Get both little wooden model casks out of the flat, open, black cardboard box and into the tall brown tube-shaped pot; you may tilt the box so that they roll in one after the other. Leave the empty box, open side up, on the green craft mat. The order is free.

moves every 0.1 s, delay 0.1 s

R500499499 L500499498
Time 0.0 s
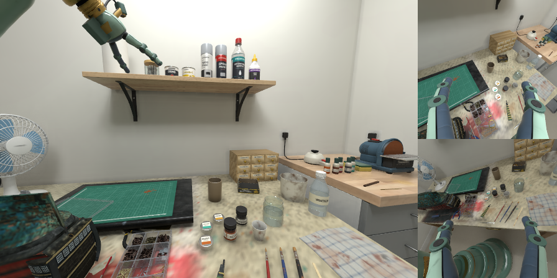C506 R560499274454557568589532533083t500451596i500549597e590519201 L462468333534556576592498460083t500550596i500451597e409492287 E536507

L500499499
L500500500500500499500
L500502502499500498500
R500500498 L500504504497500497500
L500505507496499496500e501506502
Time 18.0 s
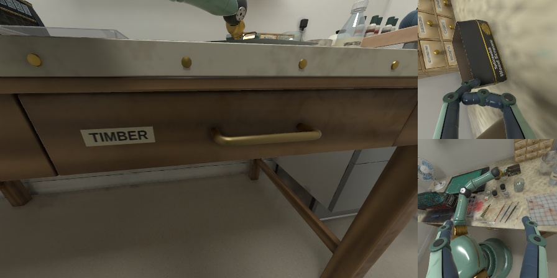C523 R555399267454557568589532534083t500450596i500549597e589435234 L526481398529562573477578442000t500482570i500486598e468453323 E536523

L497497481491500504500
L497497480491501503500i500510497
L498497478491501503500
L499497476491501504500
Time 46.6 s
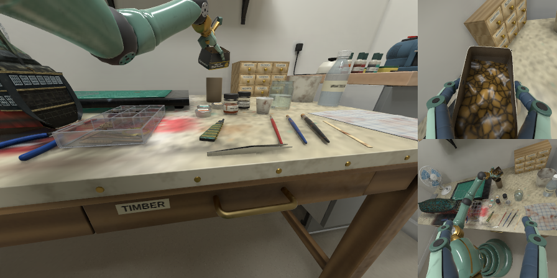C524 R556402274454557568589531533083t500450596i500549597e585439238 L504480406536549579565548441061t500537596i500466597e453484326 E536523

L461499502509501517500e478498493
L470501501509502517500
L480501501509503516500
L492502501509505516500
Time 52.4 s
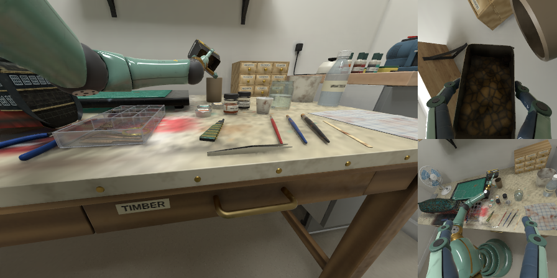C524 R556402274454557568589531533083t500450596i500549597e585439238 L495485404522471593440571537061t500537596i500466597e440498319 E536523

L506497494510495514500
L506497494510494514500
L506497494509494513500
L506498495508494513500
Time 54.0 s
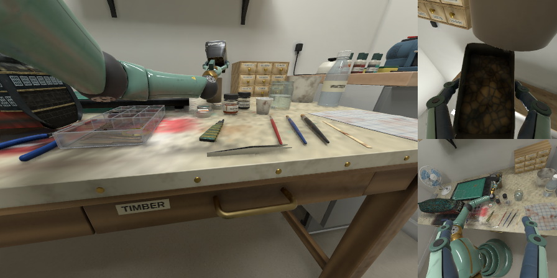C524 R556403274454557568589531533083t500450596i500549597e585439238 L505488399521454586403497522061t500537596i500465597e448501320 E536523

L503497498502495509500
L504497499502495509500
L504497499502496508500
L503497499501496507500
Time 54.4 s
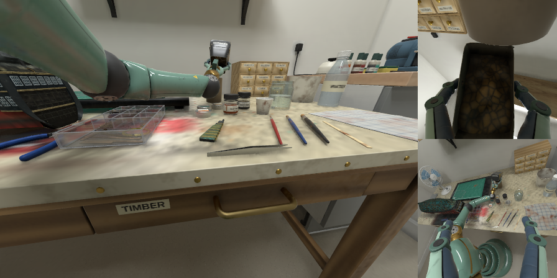C524 R556403274454557568589531533083t500450596i500549597e585439238 L506488399521455587402485516061t500536596i500465596e449500321 E536523

hold
hold
L500497498501500500500
hold
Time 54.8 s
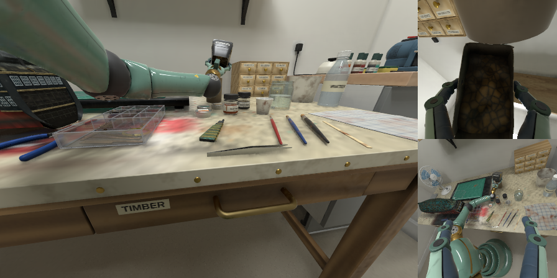C524 R556403274454557568589531533083t500450596i500549597e585439238 L507488399521455587403478512061t500536596i500464596e449500321 E536523

hold
L499496498500502497500
L497494498500504494500
L496492498500506490500
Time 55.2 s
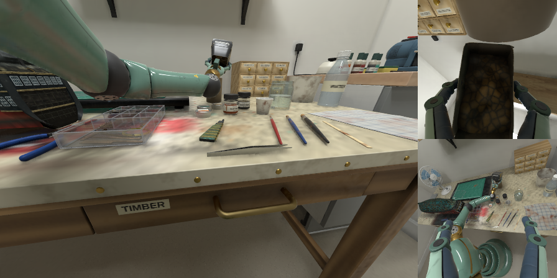C524 R556403274454557568589531533083t500450596i500549597e585439238 L506487399521455586403481514061t500536596i500464596e449500321 E536523

L495491497500508487500
L494490497501509484500
L493489497501509483500
L493489497500510483500
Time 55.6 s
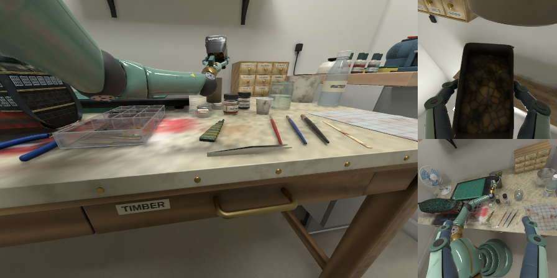C524 R556403274454557568589531533083t500450596i500549597e585439238 L504484398522450584403501526061t500536596i500464596e447500321 E536523

L493488498500510484500
L494490498499509484500
L494491499498509483500
L493492500496509483500t500465493i500547480e499497501
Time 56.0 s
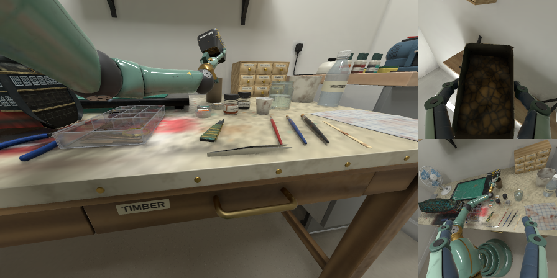C524 R556403274454557568589531533083t500450596i500549597e585439238 L502481398521446582410522537061t500536596i500464596e446500320 E536523

L493494502495509484500
L493495503494509485500
L494496504492509485500
L494497504491508485500
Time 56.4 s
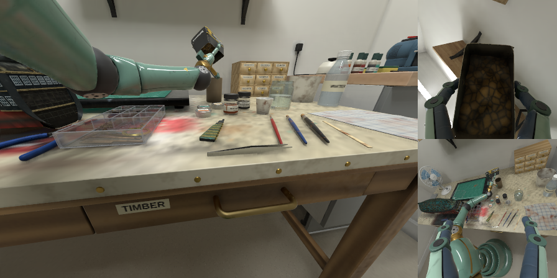C524 R556402274454557568589531533083t500450596i500549597e585439238 L498479400519448584426549547061t500537596i500465596e444499320 E536523

L494498504491508486500
L493497504492508486500
L493497505492508485500
L493497505491508485500
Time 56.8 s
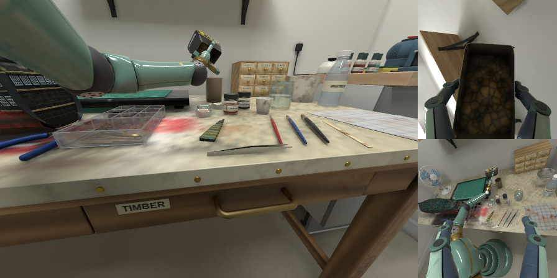C524 R556402274454557568589531533083t500450596i500549597e585439238 L495479402518456588446570546061t500537596i500465596e443499319 E536523

L493497504491508485500
L494498504491508486500
L495498506490507486500
L497499507489506486500e502494503
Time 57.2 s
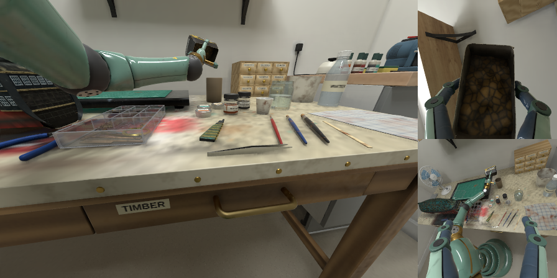C524 R556402274454557568589531533083t500450596i500549597e585439238 L493479405520465591469586540061t500537596i500466596e441498319 E536523

L499500507488504487500e504494504
L500501508487502488500
L502502509486501488500
L503503510485501488500
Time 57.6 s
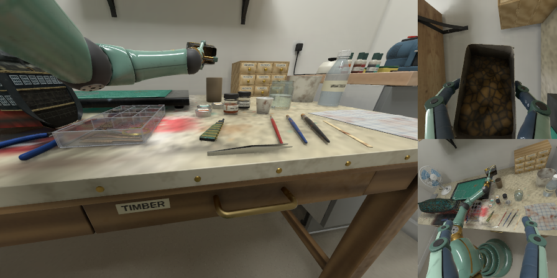C524 R556402274454557568589531533083t500450596i500549597e585439238 L492481409519479596489597523061t500537596i500466596e442496320 E536523

L504503510484500489500t500463492
L504503510485500489500
L504503509485500489500
L504503509485500489500
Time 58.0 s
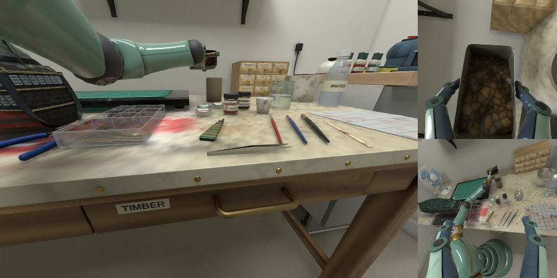C524 R556402274454557568589531533083t500450596i500549597e585439238 L493484415517499599507600500061t500537596i500466596e446493322 E536523

L504502510485500490500
L504503510485500490500
L503503509485500489500
L502503509486500490500
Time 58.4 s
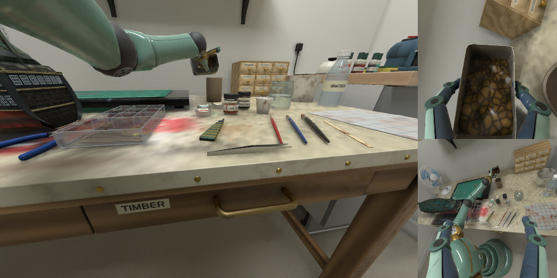C524 R556402274454557568589531533083t500450596i500549597e585439238 L495486419518517597521596479061t500537596i500466596e452489325 E536523

L502502507488500491500
L502500505491500494500
L502499502494500496500
hold
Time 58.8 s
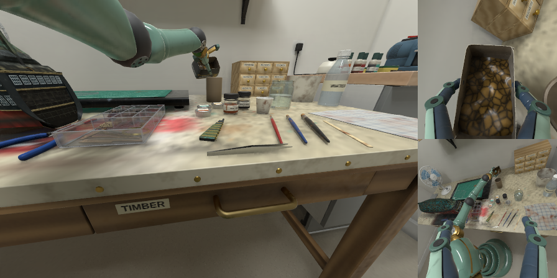C524 R556402274454557568589531533083t500450596i500549597e585439238 L496488423522533592534586461061t500537596i500466596e459485327 E536523

L500498498
hold
L500497497500500500500
hold
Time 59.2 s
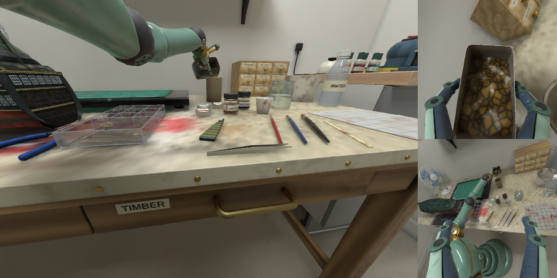C524 R556402274454557568589531533083t500450596i500549597e585439238 L496488424522534591535585460061t500537596i500466596e461485327 E536523

hold
L496497497500498498500
L492497496498495496500
L488497494496492493500
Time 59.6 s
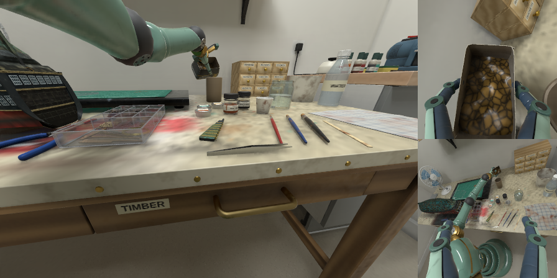C524 R556402274454557568589531533083t500450596i500549597e585439238 L495488424521535591538583460061t500537596i500466596e460485327 E536523

L485496493495490491500
L482495493494488490500e495497500
L481495493493487489500e496495500
L481495493493487489500e497495501
